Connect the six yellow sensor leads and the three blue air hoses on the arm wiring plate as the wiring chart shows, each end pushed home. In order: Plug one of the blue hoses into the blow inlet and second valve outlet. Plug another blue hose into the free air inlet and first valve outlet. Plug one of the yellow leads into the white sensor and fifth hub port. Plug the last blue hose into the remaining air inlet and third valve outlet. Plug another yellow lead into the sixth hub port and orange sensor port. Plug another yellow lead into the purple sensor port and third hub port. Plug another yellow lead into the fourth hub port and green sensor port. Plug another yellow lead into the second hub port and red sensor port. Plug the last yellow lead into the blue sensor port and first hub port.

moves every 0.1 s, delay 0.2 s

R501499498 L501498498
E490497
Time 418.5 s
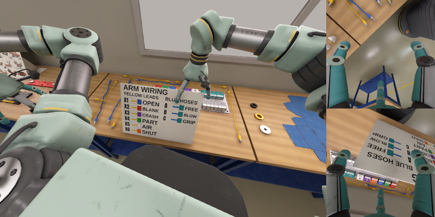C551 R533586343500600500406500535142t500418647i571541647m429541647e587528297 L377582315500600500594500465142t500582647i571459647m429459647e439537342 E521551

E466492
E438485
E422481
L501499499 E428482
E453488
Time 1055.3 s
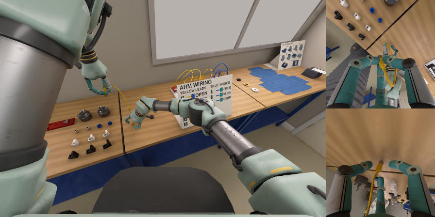C546 R451650361454587518462499407041t500472646i524514647m475515647e537579318 L432580355500600500489500599007t500514644i508495643m490495643e472495300 E500546

R500500500t500503500i496498500m503498500
Rt500508498i490494496m510494496
Rt500517492i479488488m521488488
Rt500501500i498499500m502499500
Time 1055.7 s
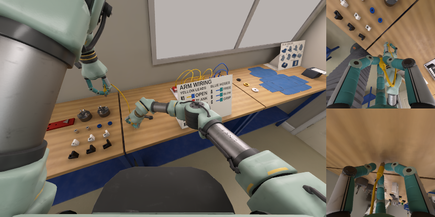C546 R449652362454587518462499408021t500481646i515509645m484509645e535580318 L432580355500600500489500599007t500514644i508495643m490495643e472495300 E500546

Rt500507497i492495496m508495496
hold
Rt500510495i489493493m512493493
Rt500515492i482490488m518489488
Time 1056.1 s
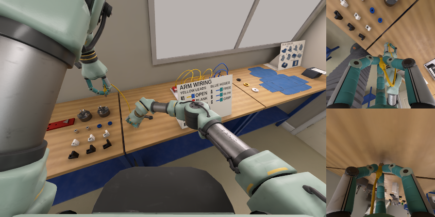C546 R449652362454587518462499408010t500485644i510506644m489506644e535580318 L432580355500600500489500599007t500514644i509495643m490495643e472495300 E500546

Ri482490487
Ri483490488
Rt500518490i480488485m520487485
Rt500524484i474484476m527483476
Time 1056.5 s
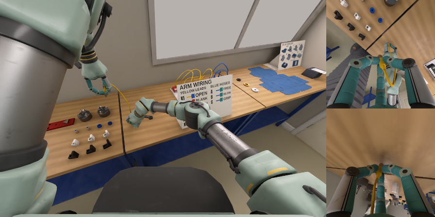C546 R449652362454587518462499408008t500486644i509505643m490506643e535580318 L432580355500600500489500599007t500514644i509495643m490495643e472495300 E500546

Rt500525483i473484475m528483475
hold
Ri473484476
Rt500524484m528482475
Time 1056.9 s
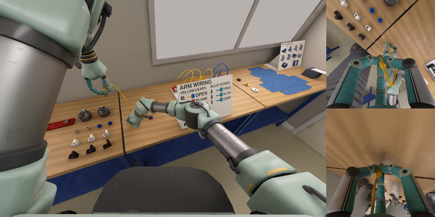C546 R449652362454587518462499408007t500487644i508505643m490506643e535580318 L432580355500600500489500599007t500514644i509495643m490495643e472495300 E500546

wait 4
R503493499 L499498498
R506486500 L497499497
R510473502 L492499495
R513462504 L489500493
R517450505 L485500491
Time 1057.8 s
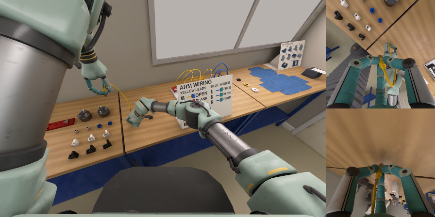C546 R450650363454587518462499408007t500487644i508505643m490506643e537578319 L432580354500600500489500599007t500514644i509495643m490495643e471495300 E500546

R520441506 L482501490
R523436507 L480501490
R523435508m527481475 L479501489
R521438507 L480501490
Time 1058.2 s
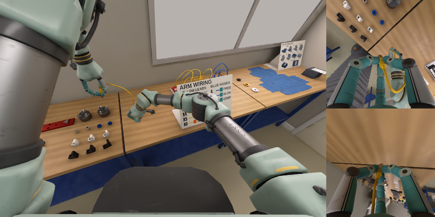C546 R455636365454587519462499408007t500487644i508505643m490506643e545568322 L427581352500600500489500599007t500514644i509495643m490495643e468494300 E500546

R519445506 L482501490
R515457504 L487500492
R511468503 L491500494
R507481501 L495499496
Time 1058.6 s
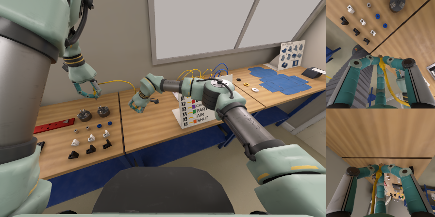C546 R461618367454587519462499408007t500487644i508505643m490506643e551557324 L420581350500600501489499599007t500514644i509495643m490495643e464493301 E500546

hold
R502495499
hold
hold
